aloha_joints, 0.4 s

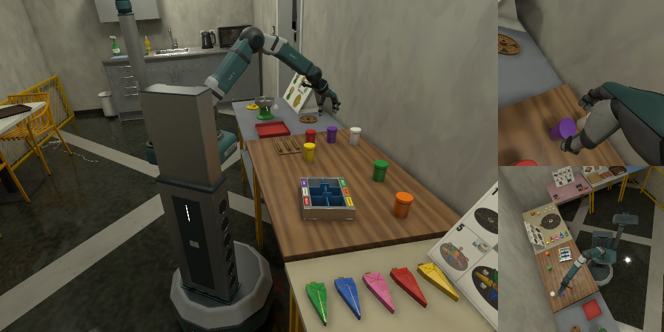R joints 40 37 89 17 0, 573 -407 168, -1 0 -100, 77 -63 0, 72, tips 15 3 125, 22 90 126, 4 90 126. Torso joints 641. Base. Camera -882 -642 691, 78 38 -50, 40 -91 -6
[0.694, 0.639, 1.558, 0.301, -0.009, 0.75, 0.015, 0.003, 0.125, 0.022, 0.090, 0.126, 0.004, 0.090, 0.126, 0.641, 0.000, 0.000, 0.000]

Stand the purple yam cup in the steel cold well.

[0.694, 0.639, 1.559, 0.300, -0.009, 0.75, 0.015, 0.003, 0.125, 0.021, 0.090, 0.126, 0.004, 0.090, 0.126, 0.641, 0.008, 0.000, -0.004]
